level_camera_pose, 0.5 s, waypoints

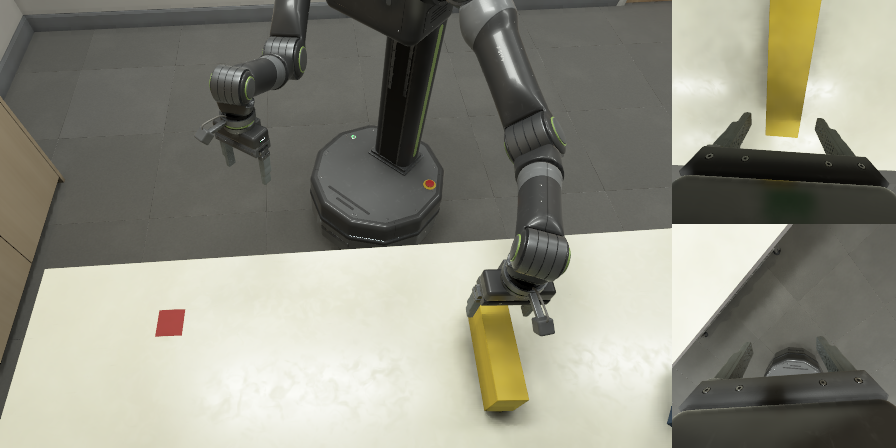R -193 794 658, 0 99 -14, -83 7 55, 92. L 299 808 335, 0 100 0, -100 0 -2, 92. Camera 1666, 0 84 54, 100 0 0
R452699415500599486417507555092 L575702334500600500400500498092

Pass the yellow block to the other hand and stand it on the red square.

R452699414 L575719334500600500400500498092
